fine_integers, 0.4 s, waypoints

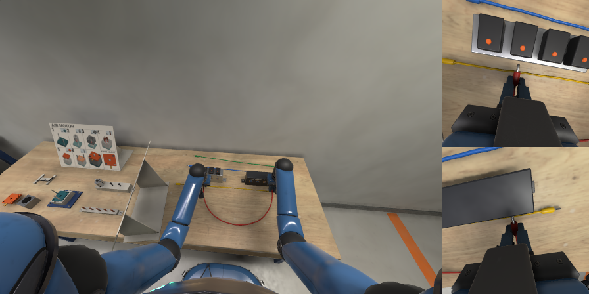R 547 -245 56, 0 0 -100, 1 -100 0, 13. L 541 147 58, 26 0 -97, 0 -100 0, 13. Base. Camera 110 8 843, 68 6 -73, 9 -100 0
54698,-24455,5600,31393,139,24,1266,54145,14748,5795,-31122,-62,-4081,1252,0,0,0

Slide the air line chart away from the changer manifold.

54821,-24545,5531,31397,137,13,0,54287,14887,5817,-31120,-57,-4093,0,0,0,0
